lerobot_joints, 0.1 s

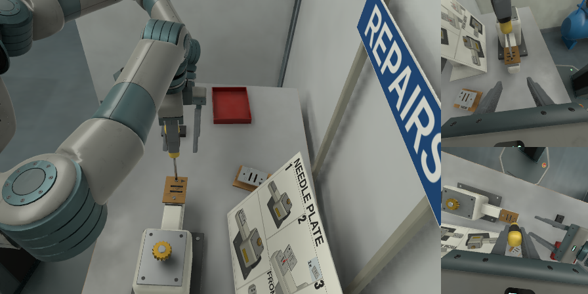R joints 101 -3 -87 90 -79 91 71, 498 161 263, -1 1 -100, -39 92 1, 29. L joints 68 78 -82 126 103 -46 -39, 475 257 129, 16 -65 -74, -97 -24 0, 70. Torso joints 668. Base. Camera 724 -343 870, -15 64 -75, 96 27 4
{"right_j1.pos": 100.9, "right_j2.pos": -3.4, "right_j3.pos": -87.3, "right_j4.pos": 90.2, "right_j5.pos": -79.0, "right_j6.pos": 91.4, "right_j7.pos": 71.1, "right_grip.pos": 23, "left_j1.pos": 67.8, "left_j2.pos": 77.5, "left_j3.pos": -82.3, "left_j4.pos": 125.6, "left_j5.pos": 103.1, "left_j6.pos": -45.5, "left_j7.pos": -39.3, "left_grip.pos": 54, "t1.pos": 668.4, "forward.pos": 0.0, "left.pos": 0.0, "turn_left.pos": 0.0}

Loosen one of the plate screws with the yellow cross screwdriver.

{"right_j1.pos": 100.6, "right_j2.pos": -3.6, "right_j3.pos": -87.2, "right_j4.pos": 90.3, "right_j5.pos": -79.4, "right_j6.pos": 91.7, "right_j7.pos": 66.6, "right_grip.pos": 0, "left_j1.pos": 67.8, "left_j2.pos": 77.5, "left_j3.pos": -82.3, "left_j4.pos": 125.6, "left_j5.pos": 103.1, "left_j6.pos": -45.5, "left_j7.pos": -39.3, "left_grip.pos": 54, "t1.pos": 668.3, "forward.pos": 0.1, "left.pos": 0.0, "turn_left.pos": 0.0}
